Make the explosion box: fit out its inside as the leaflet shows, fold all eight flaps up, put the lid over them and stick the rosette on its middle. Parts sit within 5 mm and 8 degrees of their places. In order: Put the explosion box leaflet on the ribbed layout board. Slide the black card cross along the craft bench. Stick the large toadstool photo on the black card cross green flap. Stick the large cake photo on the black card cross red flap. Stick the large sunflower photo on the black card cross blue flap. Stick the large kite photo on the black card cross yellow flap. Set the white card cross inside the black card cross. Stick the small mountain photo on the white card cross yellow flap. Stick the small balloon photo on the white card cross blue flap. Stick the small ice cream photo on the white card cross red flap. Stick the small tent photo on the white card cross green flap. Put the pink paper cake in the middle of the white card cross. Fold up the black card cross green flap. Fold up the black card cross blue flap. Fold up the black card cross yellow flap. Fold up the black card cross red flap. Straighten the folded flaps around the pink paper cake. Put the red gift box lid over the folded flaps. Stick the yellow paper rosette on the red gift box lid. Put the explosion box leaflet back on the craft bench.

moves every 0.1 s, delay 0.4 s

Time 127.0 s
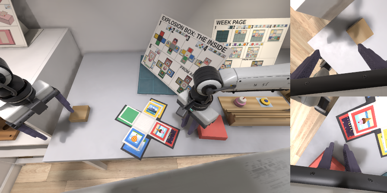C554 R547628299505599491453511588028e613544292 L418615299500600500547500588114e371527243 E490554

R539493507500533500500
R540493507499532499500
R541493507499532499500
R541492506500533500500
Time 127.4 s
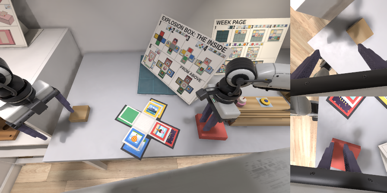C554 R564625301500599489501511599028e627541276 L418615299500600500547500588114e371527243 E490554

R541493505500533500500
R541494505500533500500
R540494507500532500500
R540494508500532500500
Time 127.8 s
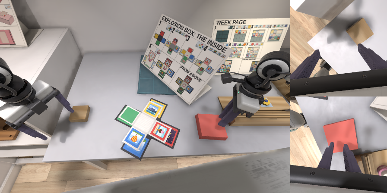C554 R582621304494599489548512587028e635537260 L418615299500600500547500588114e371527243 E490554

R541494508500533500500e503499481
R542495508500533499500e502500484
R541496508500532499500e502500487
R541497508500532500500e501500490
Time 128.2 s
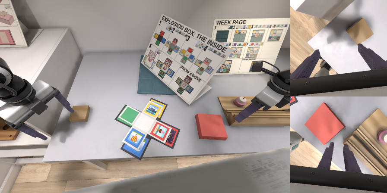C554 R599618307489599494584513553028e638534246 L418615299500600500547500588114e371527243 E490554

R541497507500533500500e500500492
R542496507500533500500e500500494
R541496507500533500500
R541497507500533500500
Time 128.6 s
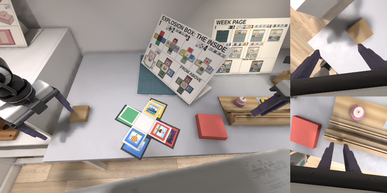C554 R617616311487599499599513506028e639534239 L418615299500600500547500588114e371527243 E490554

R542497507500532499500
R542498507500532499500
R542498507501533499500
R542498508501533499500
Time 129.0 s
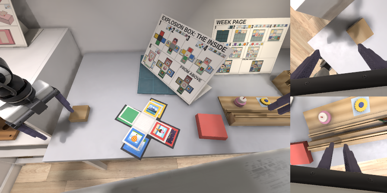C554 R635614314487599505589514457028e639533236 L418615299500600500547500588114e371527243 E490554

R543498509500532500500
R543500510500532500500
R538502509500529499500
R532504506501525499500
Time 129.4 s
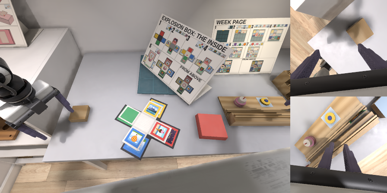C554 R654613317492599511557514419028e639533238 L418615299500600500547500588114e371527243 E490554

R522507505501518499500
R513509504500512499500
R506506503
R502502501500501499500
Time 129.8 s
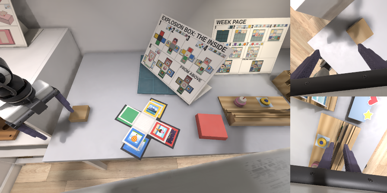C554 R671614321496599514515514402028e638534245 L418615299500600500547500588114e371527243 E490554

hold
hold
R499508501
R499516502
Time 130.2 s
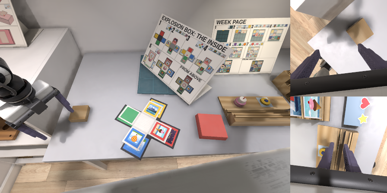C554 R676616322499599514500514401028e637535250 L418615299500600500547500588114e371527243 E490554

R499519503500501500500
R499519503
R499515502
R500509501
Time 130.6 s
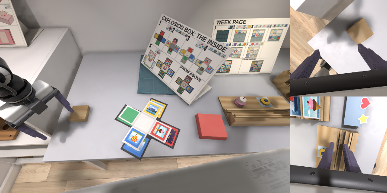C554 R676619323500599514501514401028e637535250 L418615299500600500547500588114e371527243 E490554

hold
R499501500
R499500500500500500472
hold
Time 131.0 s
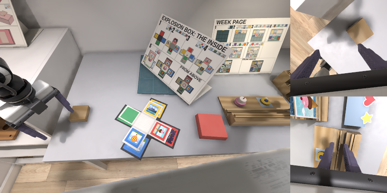C554 R676626324500599514499514401028e637536253 L418615299500600500547500588114e371527243 E490554

hold
hold
hold
hold
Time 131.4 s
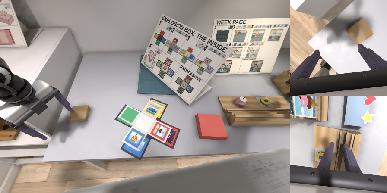C554 R676626324500599514500514401028e637537254 L418615299500600500547500588114e371527243 E490554

hold
hold
R500493499
R499484498500499500500
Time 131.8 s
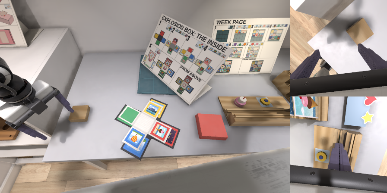C554 R676626324500599514500514401000e637537254 L418615299500600500547500588114e371527243 E490554

R494474497500493500500
R486468496500486500500
R470472496500477500500
R456480497500470500500e503499478 Le500500501
R448486497500467501500
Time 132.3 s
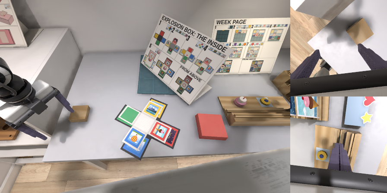C554 R675623323500599514500514401000e637536252 L418615299500600500547500588114e371527243 E490554

R445490496500466501500
R444494495500466501500
R444496496500466501500
R445497498500466502500
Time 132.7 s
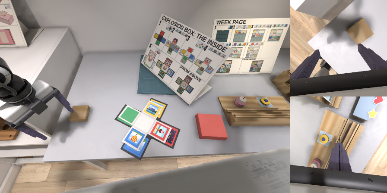C554 R663611322496599514532515406000e638534243 L418615299500600500547500588114e371527243 E490554

R445498499499466502500
R445499498499466501500
R446500496500467501500
R447501495500467502500
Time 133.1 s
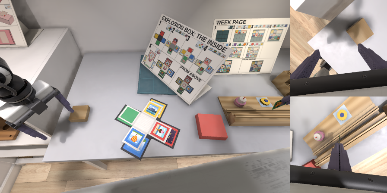C554 R640608320490599511574515434000e639533238 L418615299500600500547500588114e371527243 E490554

R447501496499466502500
R447502496499466501500
R446502497500467501500
R446501498500467501500
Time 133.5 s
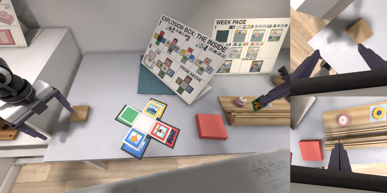C554 R616607319485599504596515478000e639533242 L418615299500600500547500588114e371527243 E490554

R447502499499467501500e489502540
R447503499499467501500e485502542
R448503499500467501500e481503542
R448504498499467501500e476502545
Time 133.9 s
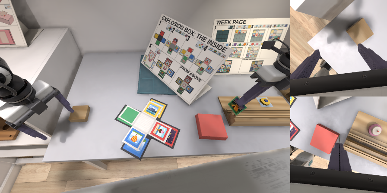C554 R593608317485599495594516529000e637535253 L418615299500600500547500588114e371527243 E490554

R447503498499466501500e470502546
R448503499500467501500
R448505499500467501500
R449506500499467501500
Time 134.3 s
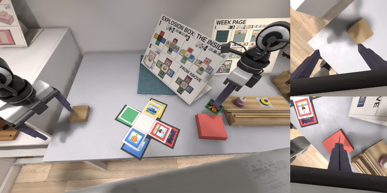C554 R570609316489599487568517571000e630536271 L418615299500600500547500588114e371527243 E490554

R449506500499467500500
R449506499500467500500
R449507497500467501500e447503528
R449509498500467501500e446501523
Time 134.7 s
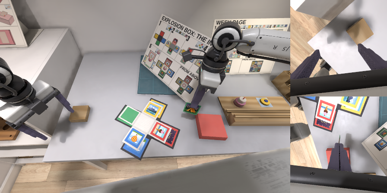C554 R547611316496598482525518595000e615538291 L418615299500600500547500588114e371527243 E490554

R450510499500467501500e444504518
R451512500500466500500
R453515500500467500500
R458517500500470500500
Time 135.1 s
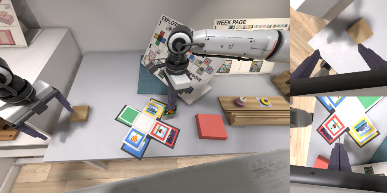C554 R525614315506598481475520595000e592540306 L418615299500600500547500588114e371527243 E490554

R465518501500475501500
R477518501500482501500
R489517501500488501500
R496511501501494501500
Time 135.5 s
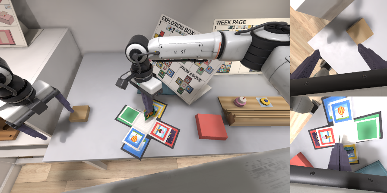C554 R503619315515598485432521570000e566543312 L418615299500600500547500588114e371527243 E490554

hold
hold
hold
R498502504500502500500
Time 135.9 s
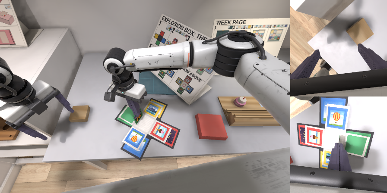C554 R493627315519598489415522547000e553547311 L418615299500600500547500588114e371527243 E490554

R495504508500503500500
R490505509
R487505508
R484506509
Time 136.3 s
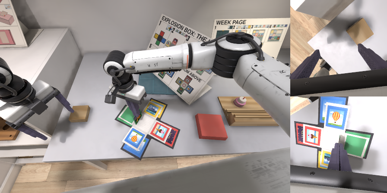C554 R492628315518598491414521546000e553547311 L418615299500600500547500588114e371527243 E490554

R484506510
R487507508
R491507505
R494507503
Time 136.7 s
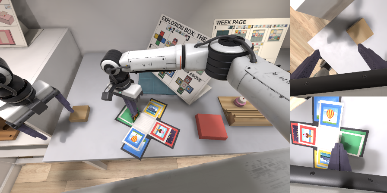C554 R488630318518598490415521548000e548548310 L418615299500600500547500588114e371527243 E490554

R495507503
hold
hold
R500500500
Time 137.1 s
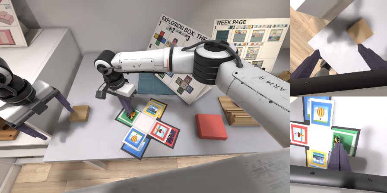C554 R483633322518598490415521548000e540550308 L418615299500600500547500588114e371527243 E490554

hold
hold
R500501501
R499502501
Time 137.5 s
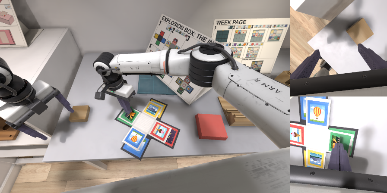C554 R481635322518598490415521548000e539551308 L418615299500600500547500588114e371527243 E490554

R498506500
R498509500
R498510501
R499509501
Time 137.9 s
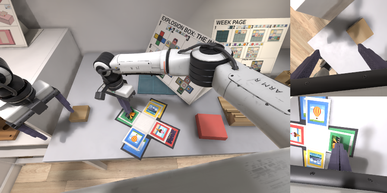C554 R481635323518598490415521548000e539551308 L418615299500600500547500588114e371527243 E490554

R499508501
R500507500
hold
R500505500
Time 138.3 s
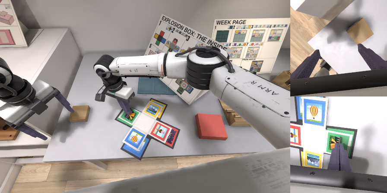C554 R480638323518598490415521548000e537553307 L418615299500600500547500588114e371527243 E490554

R500502500
R500499500
R501498498500499500500
R502498496500497500500
R503499495500497500500
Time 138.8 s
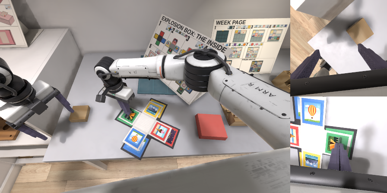C554 R480639323518598490415521548000e536554306 L418615299500600500547500588114e371527244 E490554

R503500496501498501514
R502503498502499503506
R501506500503499506500
R501506500505500510500
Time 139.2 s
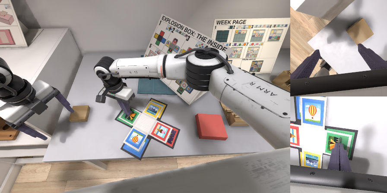C554 R481639322519598490414521546000e537553307 L418615299500600500547500588114e371527243 E490554

R501504499507500514500
R501504499507500515500
R500506500506500513515
R498507501503500508500
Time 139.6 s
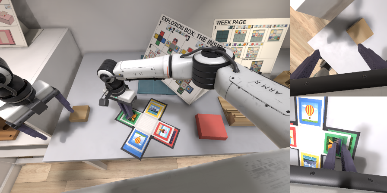C554 R482640321514599493412515545014e542553308 L418615299500600500547500588114e371527243 E490554

R496507501501500503500
R494506502
R494506502
hold
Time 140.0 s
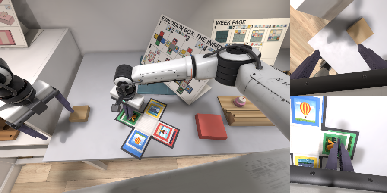C554 R482640321493600504411492545007e558553311 L417615299500600500547500588114e371527244 E490554

hold
R499504501
hold
hold
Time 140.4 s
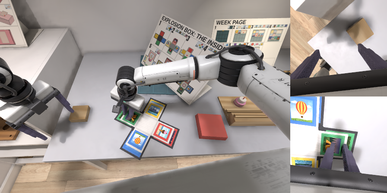C554 R480641322491599505411490545024e558554310 L418615299500600500547500588114e371527243 E490554

R499497500
R502489499500502500532
R516480493500511500500
R534475486500520500500
R549479481500527499500
R559486480499531499500
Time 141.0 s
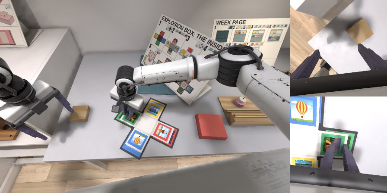C554 R480640322491599505411490545023e558554310 L418615299500600500547500588114e371527243 E490554

R564489482498533499500
R567489485498533499500
R567489488498533498500
R567490491498533498500
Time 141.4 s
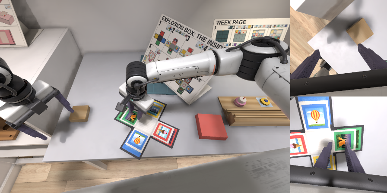C554 R493631316493599507426490567050e571549311 L418615299500600500547500588114e371527243 E490554

R567492494497533499500
R567493497497533499500e554487458
R567494501498533499500e548485454
R566494504498532499500
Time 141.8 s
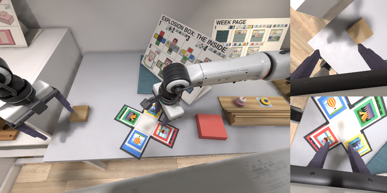C554 R521626310497600508467491594055e597546303 L418615299500600500547500588114e371527243 E490554

R566493507498532499500
R565492510499532500500
R564494515499532500500
R562496518499532500500
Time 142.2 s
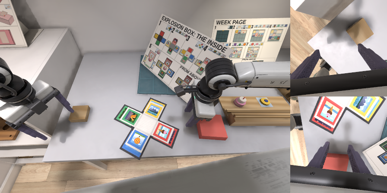C554 R550622308500600506516494599055e621541285 L418615299500600500547500588114e371527243 E490554

R561496522499533500500
R561496525499533500500
R560497529499532500500
R557500532500531500500
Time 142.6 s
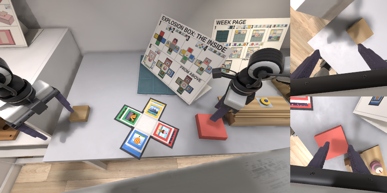C554 R578619313502600503560497580055e633537264 L418615299500600500547500588114e371527243 E490554

R547503534500528500500
R536507532500524500500
R524510525501518500500
R514511516501512499500
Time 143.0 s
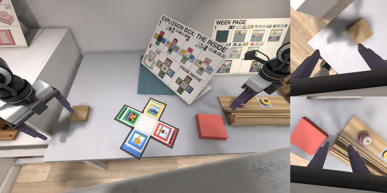C554 R605618324501600500591499541055e636536257 L418615299500600500547500588114e371527243 E490554

R505507508
R501502503501501499500
hold
hold
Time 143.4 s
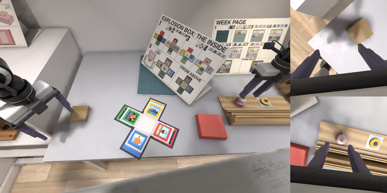C554 R621620337499600499600501505055e633538264 L418615299500600500547500588114e371527243 E490554

R499509499
R500517498
R500520498e499501504
R500519499e498500505
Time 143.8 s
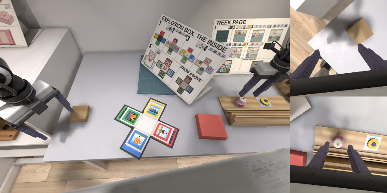C554 R623622339500600500600500500055e632538266 L418615299500600500547500588114e371527243 E490554

R499514501500500500500
R500511500
R500506500
hold
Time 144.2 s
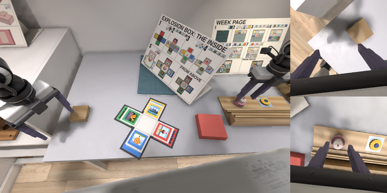C554 R623628338500600500600500500055e632539266 L418615299500600500547500588114e371527243 E490554

hold
R500500499500500500469
hold
hold
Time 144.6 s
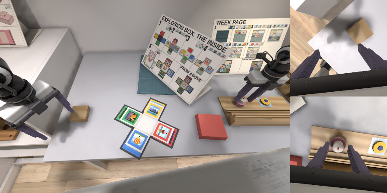C554 R623633338500600499600500500055e631540268 L418615299500600500547500588114e371527243 E490554

hold
hold
hold
hold
hold
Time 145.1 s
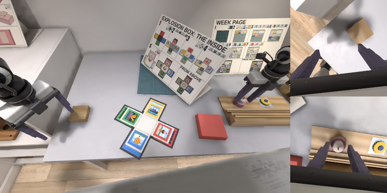C554 R622633338500600500600500500044e631540268 L418615299500600500547500588114e371527243 E490554

R500493501
R498484501500499500500
R491468499500491500500
R481456496500483500500
R466458492500478500500
